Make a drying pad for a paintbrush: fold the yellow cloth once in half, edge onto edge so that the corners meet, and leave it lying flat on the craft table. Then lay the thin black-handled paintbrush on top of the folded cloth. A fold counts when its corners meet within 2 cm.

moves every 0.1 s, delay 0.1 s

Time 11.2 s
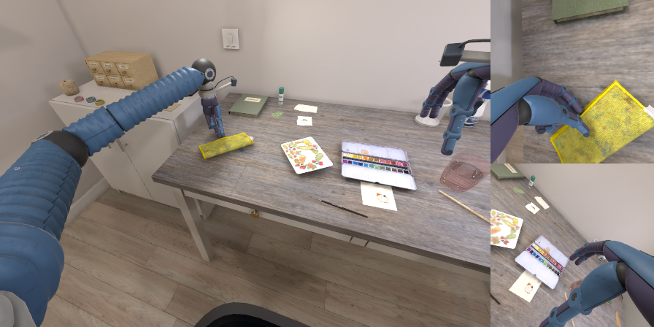C543 R590565338500600499535501594113t515477640i524605642m506605642r491531571e679549248 L468621427526576441531436430024t515478644i523438642m507439642r491468570e375581354

R470541500499504501500t500510503i500490500m500490500e490518525 L494471506508500503500
R469543500499504501500t500509502i500490500m500490500e488519527 L494464498513501505500
R469544500499503500500t500511500i500490500m500490500e486521528 L486460490516505505500
R469544500499503500500t500510499i500490500m500490500e486524528 L474464484515509504500
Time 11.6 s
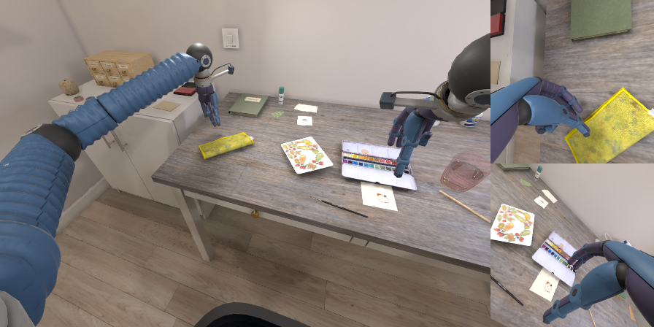C543 R578583339499600497540503592085t515491644i524591642m506592642r491531571e676555258 L465609429521585452533448421024t515478644i523438642m506439642r491468570e373576353

R469544500499504501500t500507499i500490500m500489500e483525528 L463466482514512502500
R469545500499504501500t500502500i500490500m500489500e483528527 L458470481513513502500
R475544500t500504497i500490500m500490500e484528521 L457469481512513502500
R484544499500502500500t500505499i500489500m500490500e489527512 L457469481512514502500
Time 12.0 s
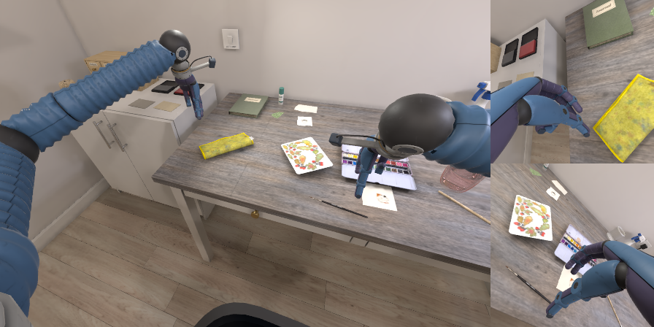C543 R564603339498600496544505589065t515497643i524578642m506577642r491531571e669565270 L449597423510594469519467408024t515478644i523438642m506439642r491468570e357569343

R493539499t500505500i500489500m500490500 L458469481512514501500
R498530499t500507501i500489500m500489500 L457469480513513501500
R500519499t500509501i500490500m500490500 L457470480513513501500
Rt500510501i500495500m500495500 L458471481512513502500
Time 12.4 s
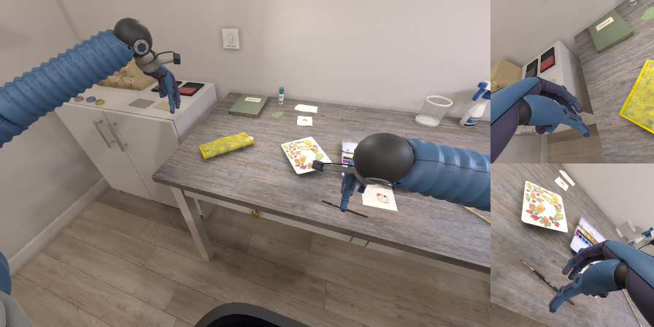C543 R561618339498600496546505589043t515505644i524563642m506563642r491531571e666575272 L430585416503599486501486401024t515478644i523438642m506439642r491468570e339562325

R501500499t500511501i500496500m500496500 L464475484510511501500
Rt500511501i500498500 L474481488507508501500
Rt500511500 L485488492504505500500
Rt500508500i499495498m500495498r500500499 L494494497502502500500
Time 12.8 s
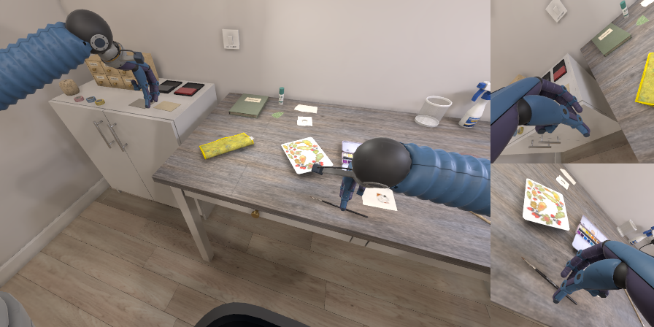C543 R562619339498600496546505589024t515519645i524558642m506558642r491531571e666577272 L417576412500600499486499401024t515478644i523438642m506439642r491468570e327555307

Rt500499500i499500500m501500500r501500500
Rt500500499i500502500r501500500
Rt500501500r500500501 L501498498
Rm500501500r499500500
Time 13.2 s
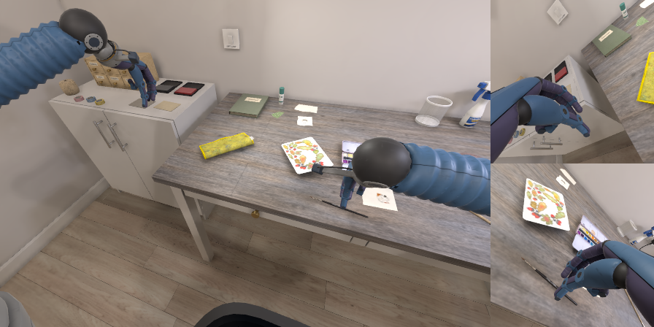C543 R562619339498600496546505589019t515524644i523558642m507557642r492531570e666577272 L415575411500600500485500401024t515478644i523438642m506439642r491468570e326554305

hold
R501497498
L502498498
R501497498
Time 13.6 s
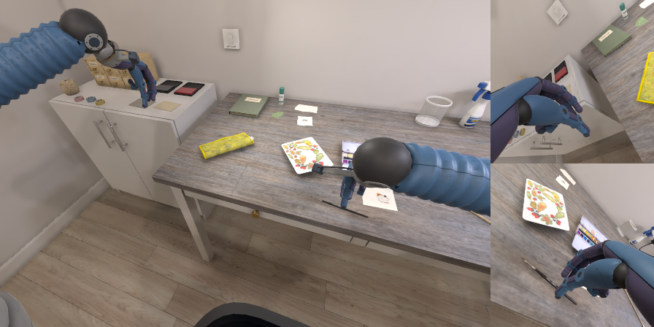C543 R562619339498600496546505589018t515525645i524558642m507558642r491531571e666577272 L416575411500600500485500401024t515478644i523438642m506439642r491468570e326554305

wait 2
L501498499
Rm500499500
R500504500
R498511500t500504500i500498500m499498499r500500498
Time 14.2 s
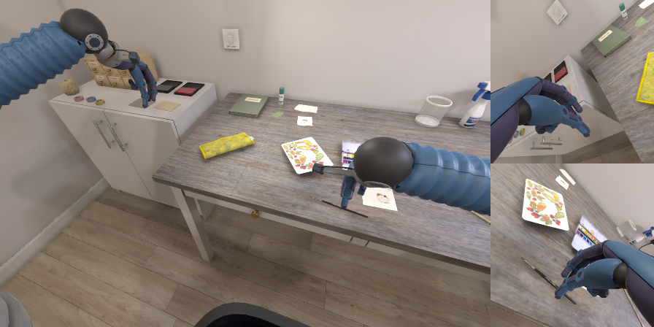C543 R562619339498600496546505589018t515525645i524558642m507558642r491531571e666576272 L416575411500600500485500401024t515478644i523438642m506439642r491468570e326554305

R497514500t499501499i500499500m500499500r501500500
R498513500500501500500t500501500m500499500e498507502
R500512500t500499500m500501501r500500501e498505501
R500510499i500499500m500500501
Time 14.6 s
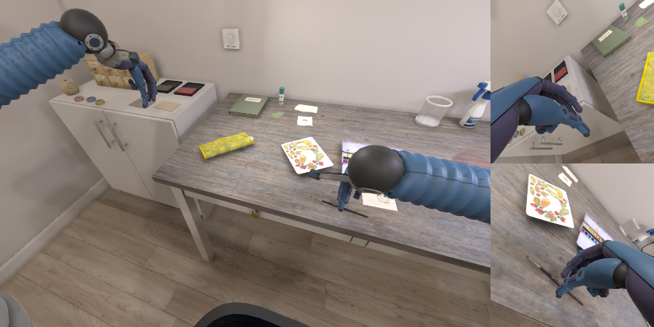C543 R561624339498600496546505589015t515527644i524557642m506556642r492531570e665579272 L416576411500600500485500401024t515478644i523438642m506439642r491468570e326554305

R500506498
hold
Rt500501500
Rt500502500i500499501m500497500
Rt500505500i500496501m500494500
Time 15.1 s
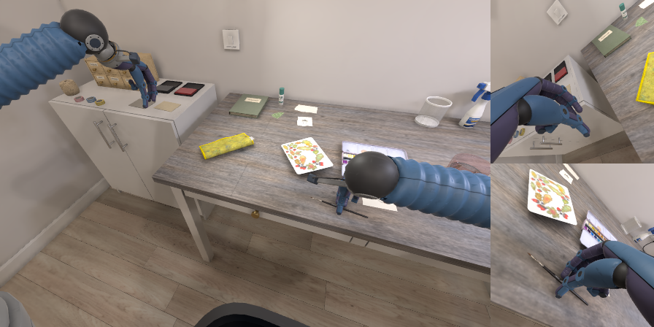C543 R561627340498600496547504588015t515526644i524556642m506556642r491531570e665581272 L416576411500600500485500401024t515478644i523438642m506439642r491468570e326554305

Ri500496500
Rt500504500i500494500m500494500
Rt500504500i500495500m500494500
Rt500504499i500495500
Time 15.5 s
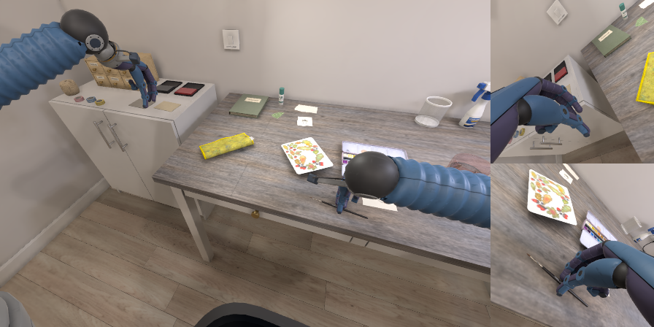C543 R561627340498600496547504588006t515530644i524551642m506550643r491531570e665581272 L416576411500600500485500401024t515478644i523438642m506439642r491468570e326554305

Ri500495500m500499499
Rt500502500i500500499m500498498r500500499
R500500498500501500500t500504500i499500499m500497498r500501497
R500500498500504500500r500500496
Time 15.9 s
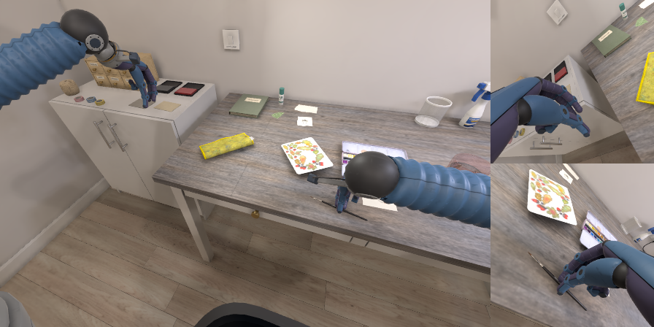C543 R561627340498600496547504588000t515531644i524547642m507546642r491531570e665581272 L416576411500600500485500401024t515478644i523438642m506439642r491468570e326554305

R499500496500508500500t500506500i500498500m499496499r500500496
R499500495500513500500r500501496e492504511
R498500494500516500500e492495515
R498500493500518500500t501505500m500496499r500501497e491487518
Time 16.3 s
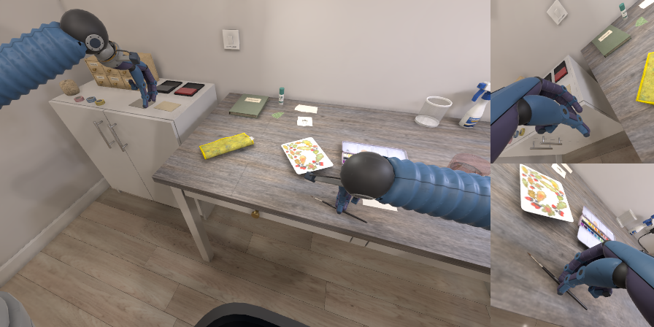C543 R561627339497600496556504582000t514532644i524547642m506546642r491532565e663582274 L416576411500600500485500401024t515478644i523438642m506439642r491468570e326554305

R498500493499518500500e491484518
R498500493499518500500e490485518
R499500493500518500500e490485517
R499500493500518500500e489485517
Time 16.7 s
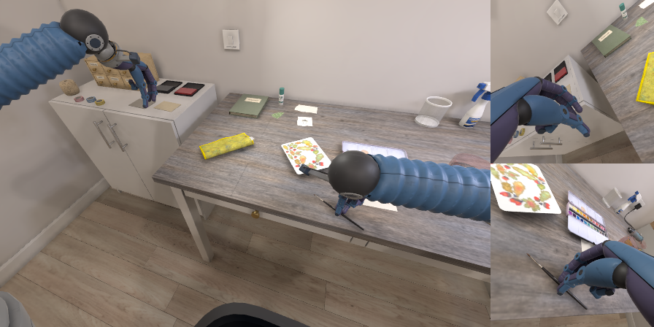C543 R560627337496600497576505565000t515531644i524546642m506546642r491533562e660575281 L416576411500600500485500401024t515478644i523438642m506439642r491468570e326554305

R499500493500518500500e490484516 L501497499
R499500493500518500500e489482516
R498500493499518500500e489478516
R498500493499518500500i499498499m500497499r500501500e488476516
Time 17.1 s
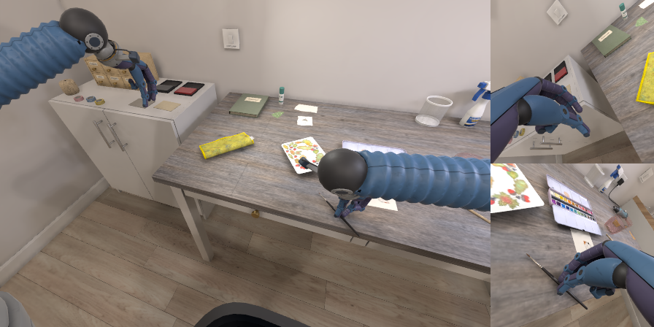C543 R559627334495600499590505543000t515531644i524546642m506546642r491533562e657568287 L416575411500600500485500401024t515478644i523438642m506439642r491468570e326554305

R498500493500518500500e490477514
R499500493500518500500e489482513
R499500494499518500500e489484512
R498500494499517500500e490484511
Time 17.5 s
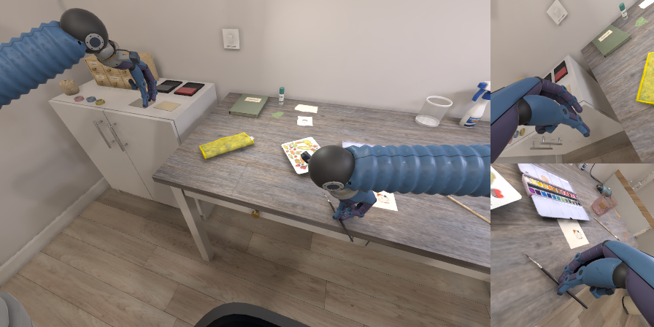C543 R558627332495600500598505518000t515531644i523545641m507546642r491534562e653558292 L416575411500600500485500401024t515478644i523438642m506439642r491468570e326554305

R498500494499516500500e490486510
R499500495500513500500
R500500496500508500500
R500500497499504500500
